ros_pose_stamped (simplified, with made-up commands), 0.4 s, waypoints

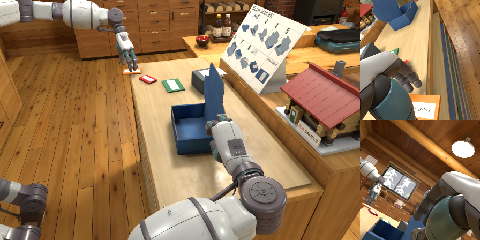R 767 -254 947, 8 82 -57, 6 57 82, 14, tips 21 41 153, 30 75 155, 6 76 155. L 606 599 830, 1 -2 -100, -36 93 -3, 84, tips 21 -6 153, 30 -110 155, 6 -110 154. Base. Camera 538 -760 1388, 21 79 -57, 96 -26 -1
right_pose: {position: {x: 0.7672, y: -0.2540, z: 0.9466}, orientation: {x: 0.044, y: 0.885, z: 0.462, w: 0.021}}
right_gripper: {position: 0.0144}
right_thumb: {thumb_x: 0.0213, thumb_y: 0.0407, thumb_z: 0.1533}
right_index: {index_x: 0.0300, index_y: 0.0754, index_z: 0.1546}
right_middle: {middle_x: 0.0056, middle_y: 0.0758, middle_z: 0.1548}
left_pose: {position: {x: 0.6060, y: 0.5994, z: 0.8297}, orientation: {x: -0.183, y: 0.983, z: -0.013, w: 0.004}}
left_gripper: {position: 0.0838}
left_thumb: {thumb_x: 0.0215, thumb_y: -0.0061, thumb_z: 0.1530}
left_index: {index_x: 0.0300, index_y: -0.1101, index_z: 0.1545}
left_middle: {middle_x: 0.0056, middle_y: -0.1104, middle_z: 0.1542}
base: {forward: 0.0000, left: 0.0000, turn_left: 0.000}

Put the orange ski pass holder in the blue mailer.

right_pose: {position: {x: 0.7671, y: -0.2542, z: 0.9466}, orientation: {x: 0.043, y: 0.885, z: 0.463, w: 0.021}}
right_gripper: {position: 0.0135}
right_thumb: {thumb_x: 0.0213, thumb_y: 0.0403, thumb_z: 0.1535}
right_index: {index_x: 0.0300, index_y: 0.0755, index_z: 0.1546}
right_middle: {middle_x: 0.0063, middle_y: 0.0765, middle_z: 0.1547}
left_pose: {position: {x: 0.5951, y: 0.6016, z: 0.8274}, orientation: {x: 0.066, y: 0.998, z: -0.010, w: -0.002}}
left_gripper: {position: 0.0842}
left_thumb: {thumb_x: 0.0215, thumb_y: -0.0057, thumb_z: 0.1530}
left_index: {index_x: 0.0300, index_y: -0.1099, index_z: 0.1545}
left_middle: {middle_x: 0.0056, middle_y: -0.1102, middle_z: 0.1542}
base: {forward: 0.0000, left: -0.0001, turn_left: 0.000}
